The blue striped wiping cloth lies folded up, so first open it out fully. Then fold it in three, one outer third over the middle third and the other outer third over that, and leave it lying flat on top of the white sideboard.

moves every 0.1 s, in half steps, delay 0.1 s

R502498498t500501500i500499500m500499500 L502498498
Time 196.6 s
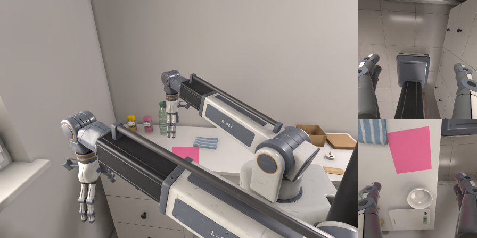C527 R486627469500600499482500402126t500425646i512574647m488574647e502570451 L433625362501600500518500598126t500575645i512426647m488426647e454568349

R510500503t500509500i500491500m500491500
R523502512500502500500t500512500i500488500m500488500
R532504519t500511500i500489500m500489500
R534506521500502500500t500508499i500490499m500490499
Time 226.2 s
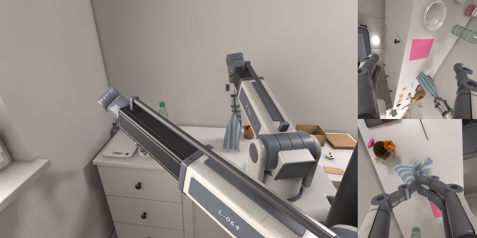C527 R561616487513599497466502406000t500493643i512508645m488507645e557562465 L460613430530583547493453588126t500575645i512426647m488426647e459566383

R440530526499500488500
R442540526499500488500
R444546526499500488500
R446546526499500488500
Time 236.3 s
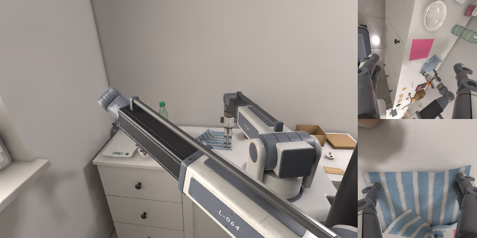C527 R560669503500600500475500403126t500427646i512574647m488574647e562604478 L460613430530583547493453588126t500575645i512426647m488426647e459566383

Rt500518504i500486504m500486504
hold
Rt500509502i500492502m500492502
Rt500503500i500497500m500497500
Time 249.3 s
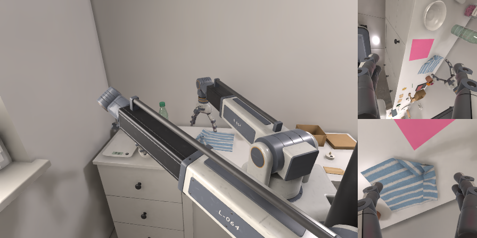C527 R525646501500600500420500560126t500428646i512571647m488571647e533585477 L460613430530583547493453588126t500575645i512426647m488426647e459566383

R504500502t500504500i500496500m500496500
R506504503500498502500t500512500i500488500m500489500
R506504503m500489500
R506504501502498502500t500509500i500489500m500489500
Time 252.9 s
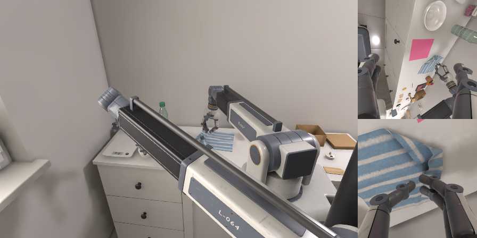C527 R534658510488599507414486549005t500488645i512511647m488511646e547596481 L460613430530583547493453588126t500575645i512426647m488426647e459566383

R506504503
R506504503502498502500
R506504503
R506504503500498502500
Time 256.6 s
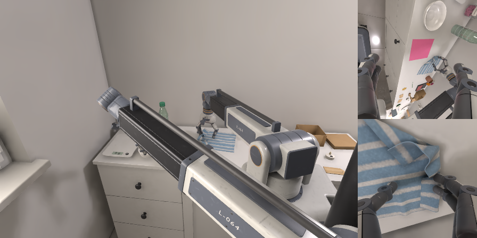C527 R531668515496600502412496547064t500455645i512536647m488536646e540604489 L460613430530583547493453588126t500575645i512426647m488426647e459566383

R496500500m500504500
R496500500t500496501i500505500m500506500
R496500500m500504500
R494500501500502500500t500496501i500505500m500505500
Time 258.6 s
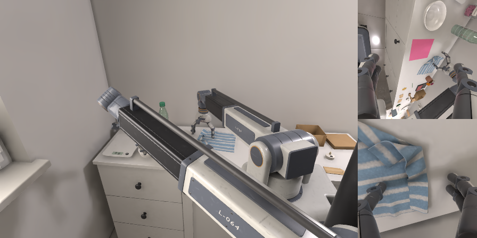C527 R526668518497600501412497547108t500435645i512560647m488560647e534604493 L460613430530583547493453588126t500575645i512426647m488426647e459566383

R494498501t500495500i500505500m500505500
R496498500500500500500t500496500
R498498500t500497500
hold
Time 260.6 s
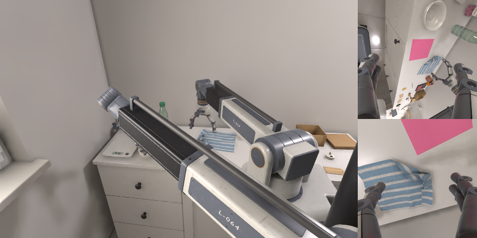C527 R524646497499600501412499547116t500433646i512566647m488566647e533586472 L460613430530583547493453588126t500575645i512426647m488426647e459566383

hold
hold
R504500500500498500500t500504500i500496500m500495500
R508502503500494502500t500511500i500489500m500488500
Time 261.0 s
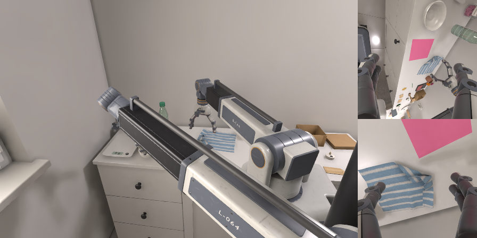C527 R524646496500600500412500547116t500433646i512566647m488566647e533585472 L460613430530583547493453588126t500575645i512426647m488426647e459566383

R509504505500492504500
R509504505500494504500t500508499i500490499m500489499
R508504503500494504500t500505500i500490500m500489500
R508506503500492504500t500504500i500489500m500488500
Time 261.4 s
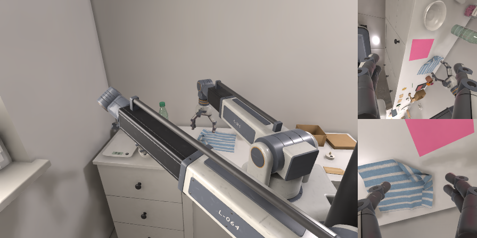C527 R525647497497600500410497543092t500444646i512554647m488553646e535587473 L460613430530583547493453588126t500575645i512426647m488426647e459566383

R508506503500492504500t500506500i500488500m500487500
R509504505500494504500t500507500i500489500m500488500
R511504505500494504500t500509500i500489500m500488500
R508504503500492504500t500509500i500488500m500488500
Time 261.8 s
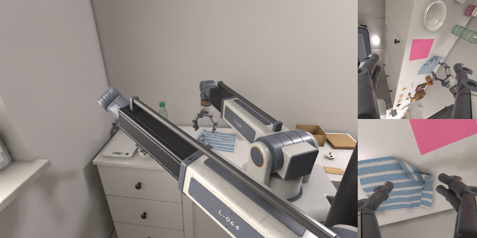C527 R527649498495600500408495538075t500449646i512543647m488540646e537588474 L460613430530583547493453588126t500575645i512426647m488426647e459566383

R508504503500492504500t500509500i500488500m500488500
R509504505500494504500t500508500i500488500m500488500
R509504505500494502500t500511500i500488500m500488500
R508504503502492502500t500512500i500487500m500488500
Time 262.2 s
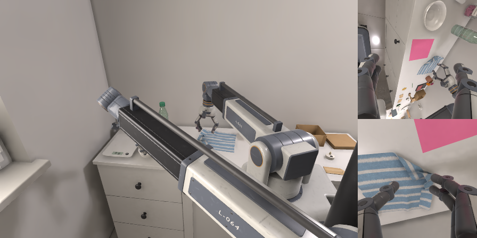C527 R528651500491600500406492533049t500461646i512528647m488525647e541590476 L460613430530583547493453588126t500575645i512426647m488426647e459566383

R508504503502492504500t500512500i500487500m500488500
R508504503500494504500t500513500i500488500m500495500
R509504505500494504500t500513500i500494500m500495500
R509504505500494504500t500513500i500496500m500497500
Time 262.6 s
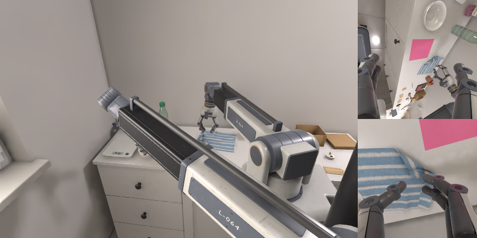C527 R530652501489599500404490528021t500475646i512514647m488514647e543591477 L460613430530583547493453588126t500575645i512426647m488426647e459566383

R508504503500492504500t500504499i500496499m500496499
R508504503500492504500t500512495i500489496m500488496
R508504503502494504500t500505498i500497499m500497499
R509504505502494504500t500513495i500492496m500492497
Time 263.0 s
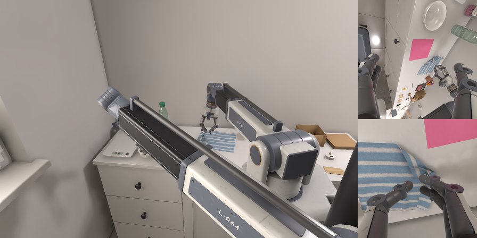C527 R531653502486599499404487523008t500485645i512509646m488510646e545592478 L460613430530583547493453588126t500575645i512426647m488426647e459566383

R509504505502492504500t500498502i500505502m500505502
R509504505500492504500t500501500i500500499m500499500
R508504503500494504500t500495503i500506502m500506502
R508504503500494504500
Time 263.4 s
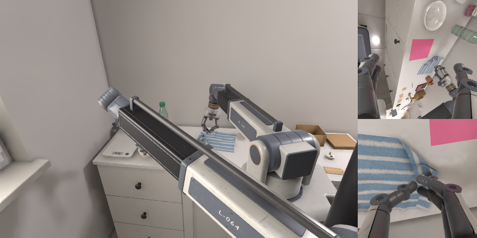C527 R533655504483599499403484517000t500490644i512507645m488507645e548594479 L460613430530583547493453588126t500575645i512426647m488426647e459566383

R508504503502492504500i500504502
R509504505502492504500
R509504505502494504500
R509504505500494504500
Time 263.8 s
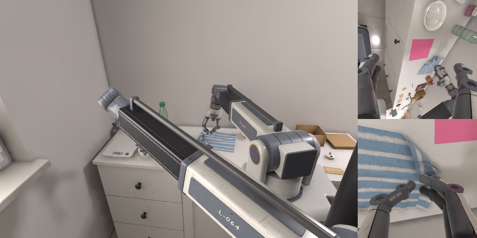C527 R535657505481598500403481513005t500488645i512511647m488511646e550595480 L460613430530583547493453588126t500575645i512426647m488426647e459566383

R508504503500494502500
R508504503502494502500
R508504503502492504500
R509504505502492504500
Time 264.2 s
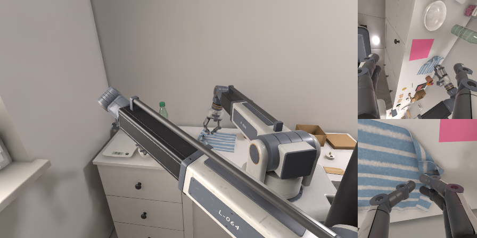C527 R536658506479598499403479508006t500488645i512511647m488511646e553597481 L460613430530583547493453588126t500575645i512426647m488426647e459566383

R509506505502494504500
R508506503502494504500
R508504503502494504500
R509504505502492504500
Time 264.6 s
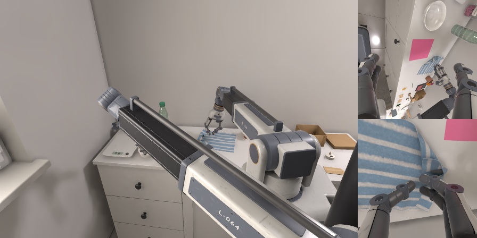C527 R538660507476597500403476503006t500488645i512511647m488511646e555598483 L460613430530583547493453588126t500575645i512426647m488426647e459566383

R509504505500492504500
R508502503500494504500
R506500501
hold
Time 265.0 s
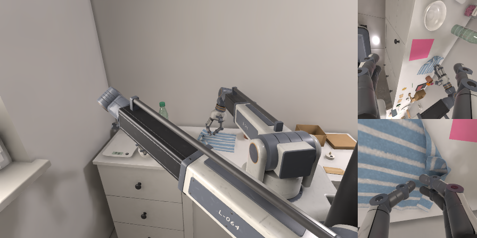C527 R539661509473596499404473497006t500488645i512511647m488511646e558600484 L460613430530583547493453588126t500575645i512426647m488426647e459566383

hold
hold
R500510498
R500524498
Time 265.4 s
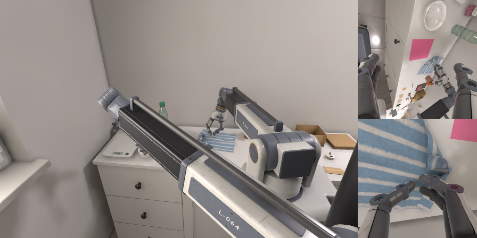C527 R540662509473596499404473497006t500488645i512511647m488511646e559600484 L460613430530583547493453588126t500575645i512426647m488426647e459566383

R500530498
R500526498t500497501i500502500m500503501
R500514498501500494500
R498502498501500490500t500495501i500504500m500504501
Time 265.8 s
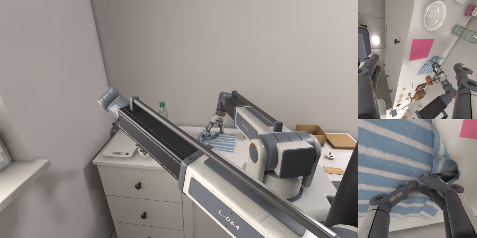C527 R540668509473596499404473497006t500489644i512512647m488512647e558605485 L460613430530583547493453588126t500575645i512426647m488426647e459566383

R494500499501500488500t500492501i500504500m500504500
R494500497501500490500t500491502
R494500497501500492500t500489502i500504500m500504500
R494500499501500492500t500489502i500504500
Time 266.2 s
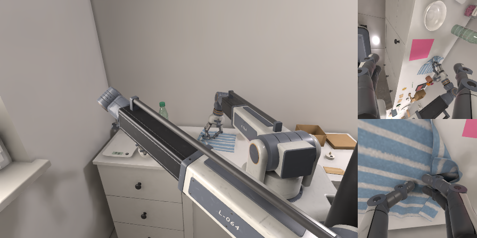C527 R539668509481598500402481497013t500486644i512516647m488516647e554604484 L460613430530583547493453588126t500575645i512426647m488426647e459566383

R494500499499500494500t500486502i500505500m500505500
R494502499499500494500
R496502498t500486501i500505500m500505500
R496502498500500496500t500486501i500504500m500504500
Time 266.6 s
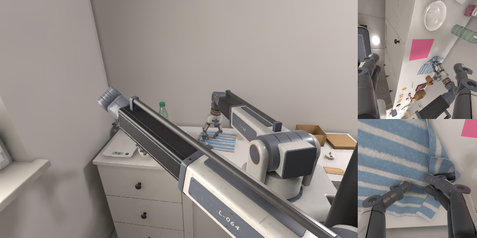C527 R537668509486599500401486497025t500478645i512520647m488520647e550604484 L460613430530583547493453588126t500575645i512426647m488426647e459566383

R496502498500500496500t500485501i500505500m500505500
R494502497500500496500t500486501i500505500m500505500
R494502497t500488501i500505500m500505500
R496502498500500498500t500488501i500506500m500506500
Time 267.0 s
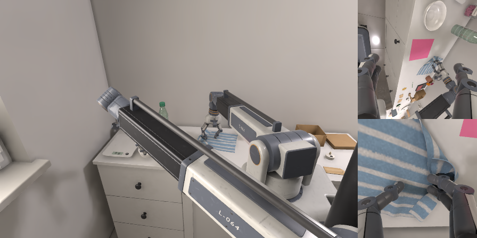C527 R536668509489599500401489497041t500467645i512526647m488526647e548604485 L460613430530583547493453588126t500575645i512426647m488426647e459566383

R496502498
R496504498500500498500t500490501i500506500m500506500
R496504496
R494502497500500500500t500492501i500505500m500505500
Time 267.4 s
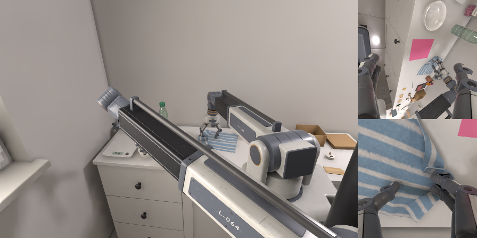C527 R535668509491600500400491497054t500460645i512531647m488532647e546604485 L460613430530583547493453588126t500575645i512426647m488426647e459566383

R494502499500500500500
R496502498t500493500i500505500m500505500
R496504498500500500500t500495500
R496502498t500494500i500506500m500506500
